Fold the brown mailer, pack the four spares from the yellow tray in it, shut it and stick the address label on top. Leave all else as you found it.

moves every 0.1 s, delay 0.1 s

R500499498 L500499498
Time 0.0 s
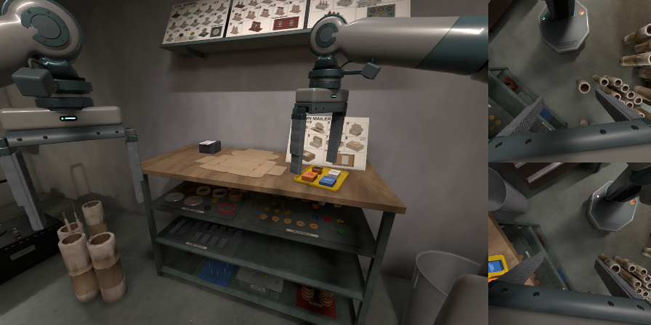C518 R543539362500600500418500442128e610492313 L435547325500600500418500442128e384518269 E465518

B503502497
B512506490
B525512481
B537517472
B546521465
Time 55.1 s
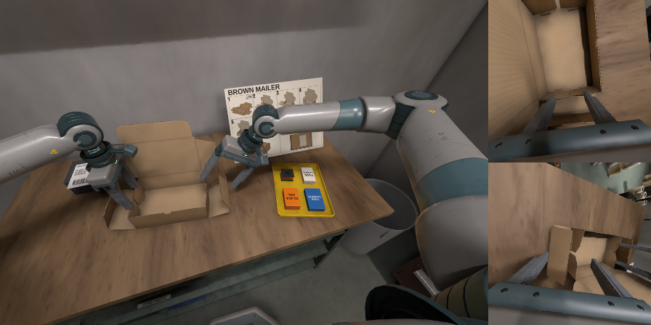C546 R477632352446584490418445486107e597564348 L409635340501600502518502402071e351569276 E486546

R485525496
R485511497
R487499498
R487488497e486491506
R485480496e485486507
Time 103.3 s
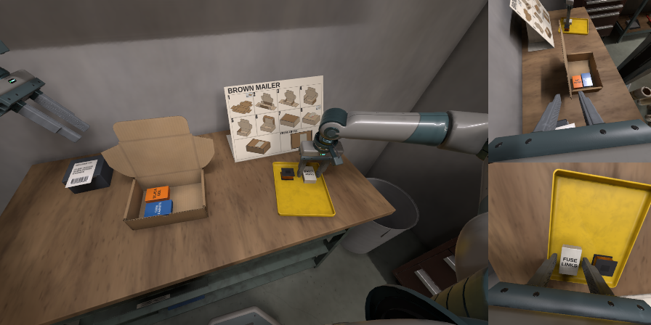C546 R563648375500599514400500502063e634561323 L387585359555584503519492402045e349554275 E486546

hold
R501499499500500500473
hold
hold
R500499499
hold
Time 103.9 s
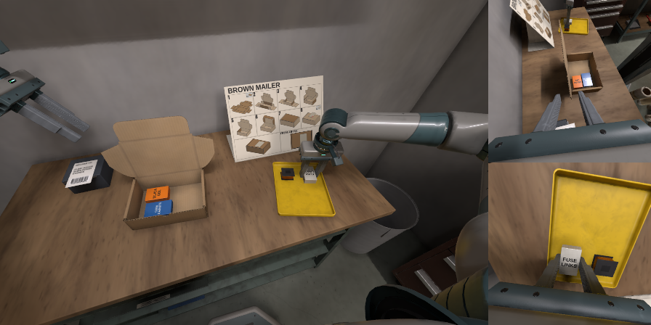C546 R563648375500599514400500502044e634561323 L387585359555584503519491402045e349554275 E486546

hold
R500488498
R500467497
R494449496e499480502
R484441494e493478508
R468449492500499500500e482480519
R451466490500497499500e469487530
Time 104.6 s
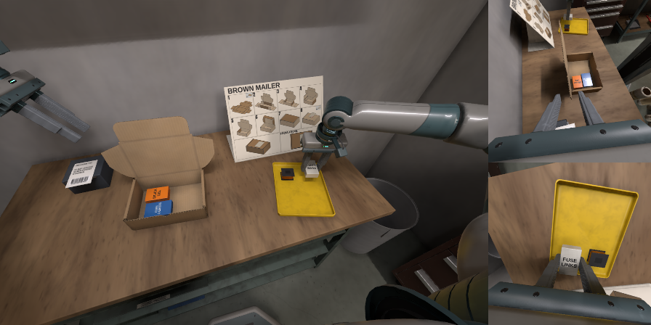C546 R560634374500599514400500502044e633555324 L387585359555584503519492402045e348554275 E486546

R438481489500496499500e458493538
R431491487499496500500e451497541
R429496486500496500500e446499541
R429498486500496501500e443500538
R429498485500496501500
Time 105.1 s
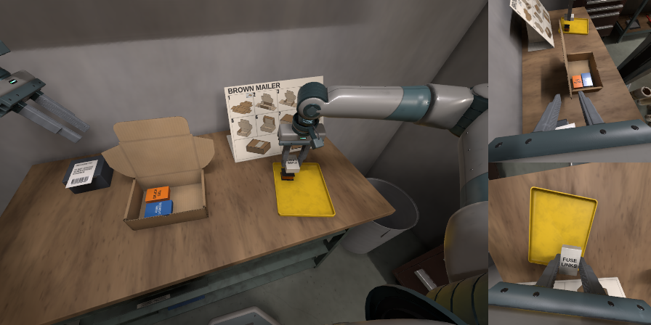C546 R536627369500599514400500497044e615553339 L387585359555584503519491402045e349554275 E486546

R429496485500496501500
R428496484500496500500
R428496485500496500500
R429496486500496500500e431500525
R429496487500496501500e431499520
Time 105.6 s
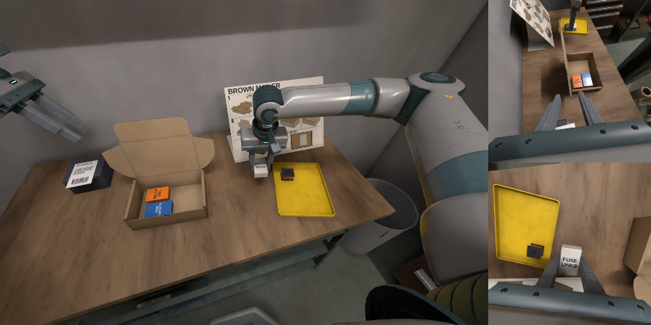C546 R511627364500599514400501492044e595553349 L387586359555584503519491402045e349554275 E486546

R429496487500496501500e430498516
R429497487500496501500e429501513
R428497487501496501500e428502509
R428496486501496501500e429502505
R428496485501496501500e427500501
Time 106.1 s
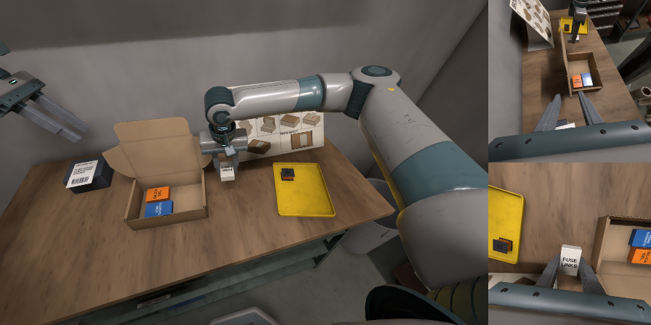C546 R483626360499599513401501487044e568553355 L387586359555584503519492402045e349554275 E486546

R429496485500496501500e429501498
R433499485500496501500e433502495
R441504486
R455506489
R474505493501499501500
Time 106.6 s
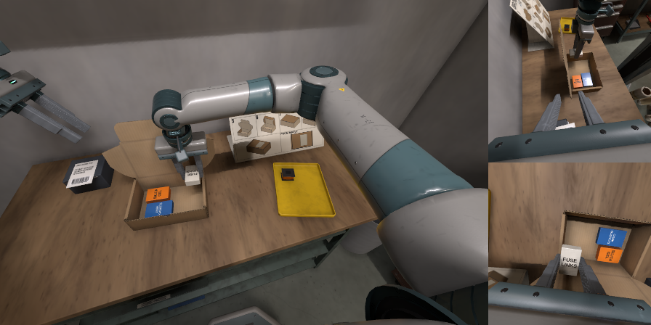C546 R453626354498599513402501482044e537554354 L388586359555584503519492402045e349554275 E486546

hold
R497500498
hold
hold
hold
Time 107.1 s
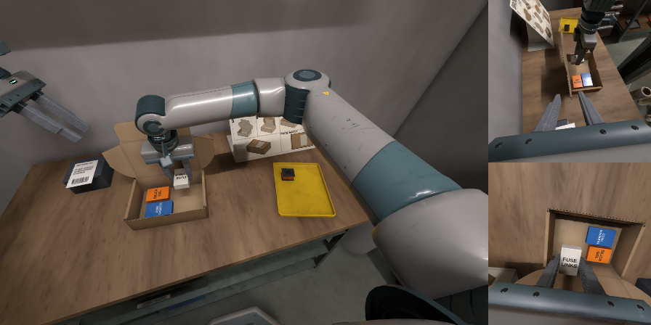C546 R448627353497599514402500481044e534554353 L388586359555584503519492402045e349554275 E486546

R500517499
R500535498
R501548498
R501549498e496530497
R501540498
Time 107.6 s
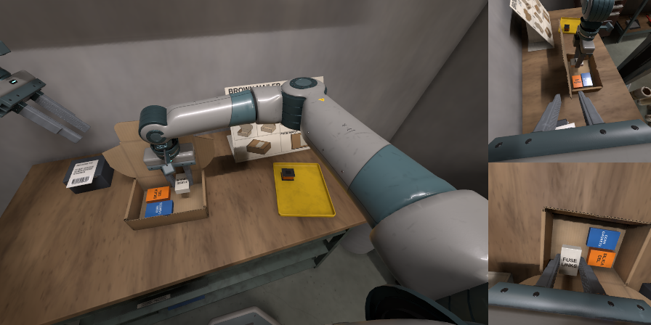C546 R448635353498599514402500481044e534560353 L388586359555584503519492402045e349554275 E486546

R501529498
R501517499
R502510499
hold
R501502499500500500514
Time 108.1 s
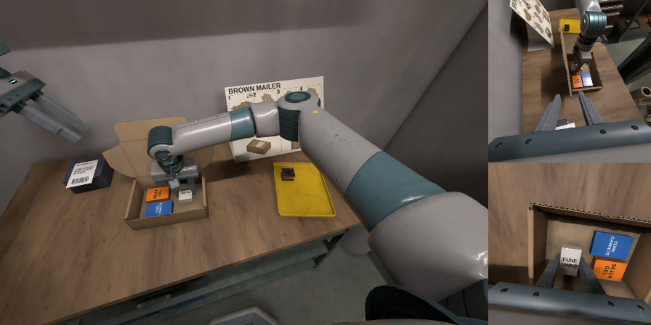C546 R448648352497599514402500481044e533567352 L388586359555584503519492402045e349554275 E486546

R501500499500500500509
hold
hold
R501495499
R502476498
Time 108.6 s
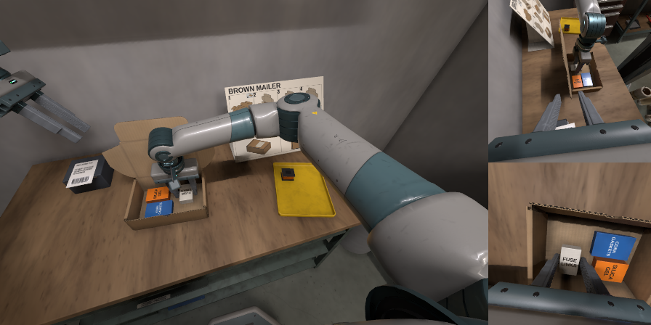C546 R448648352498599514402500481053e533567352 L388586359555584503519492402045e349554275 E486546

R503454496
R505436493e505462504
R510431492500500500505e508458504
R528445499500501500500e525466506 Le502500504
R548464507500503500500e544480508
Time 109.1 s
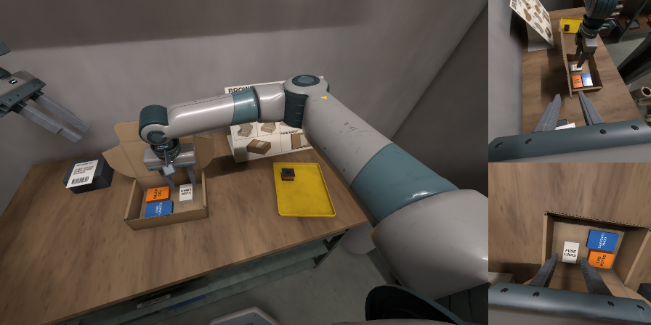C546 R449629351497599514402500481058e535557353 L388586359555584503519491402045e349554275 E486546

R564483514499504500500e560491508 Le502503504
R571493517499505500500e567498506
R573499518499505499500e567499501
R572500517500505499504
R572501517500505499500
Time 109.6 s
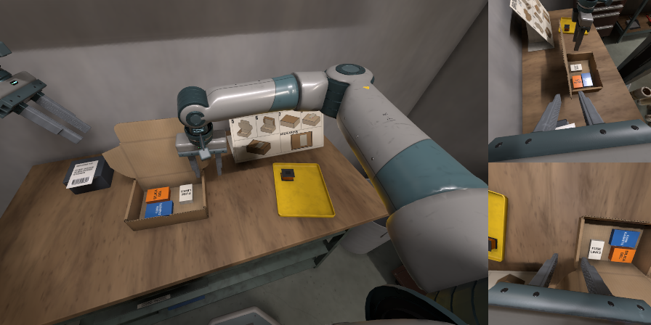C546 R476623357498599514401500487060e562551356 L388585359555584503519491402045e349555275 E486546

R572500517500505500500
R573502517500505500500
R573503517500505499500e567502485
R573503518500505499500e565500481 Le501495502
R573501518500505499503e563500478
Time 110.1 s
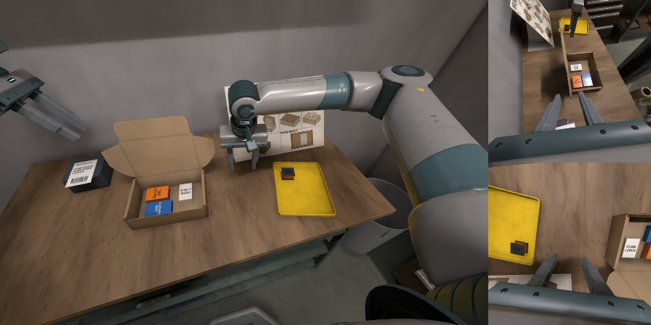C546 R501624364499599514400500493062e585552352 L387585359555584503519491402045e349555275 E486546

R574501518499505500500e563501474
R574500518500505500500e562500471 Le502502503
R574500517500505500500
R571504515500504499500
R555518511500503499500
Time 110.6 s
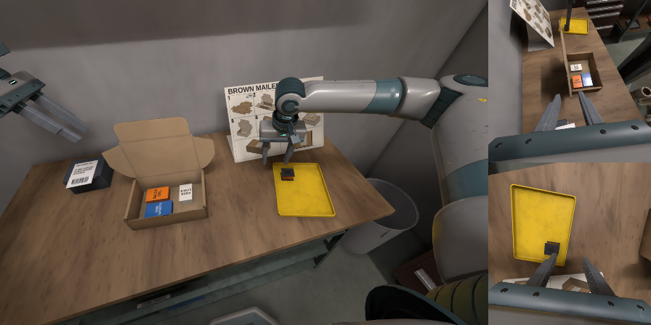C546 R530625371499599514400499500065e610552342 L387585359555584503519492402045e349554275 E486546

R537533506
R520532503
R509521501
hold
hold
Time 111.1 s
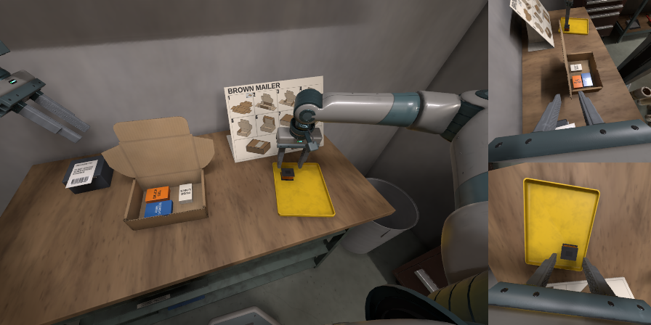C546 R542634374500599514400500502065e621557335 L387585359555584503519491402045e349554275 E486546

hold
hold
R502514499
R503527500e498510501
R503535500
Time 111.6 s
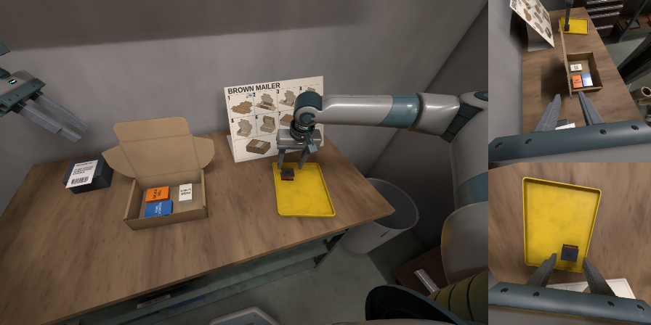C546 R542638374501599514400500502065e621559335 L387585359555584503519492402045e349554275 E486546

R501534500
R500526499
R500517499
R500509499
hold
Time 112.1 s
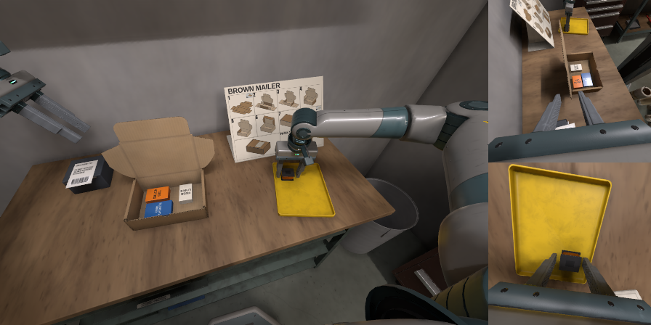C546 R543648374501599514400500502065e620562335 L387586359555584503519491402045e349554275 E486546

hold
hold
R501499499500501501473
hold
hold
